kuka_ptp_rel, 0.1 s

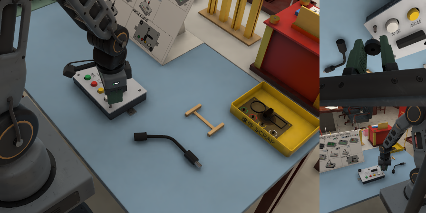R joints -14 15 137 -1 28 -145, 358 73 92, 1 0 -100, 36 93 0, 26. Torso joints 505. Base. Camera 10 -482 787, 45 48 -75, 76 -65 4

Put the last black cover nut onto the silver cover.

PTP_REL {A1 -0.55, A2 0.59, A3 0.02, A4 0.43, A5 -0.23, A6 -3.19}
GRIP(0.0)
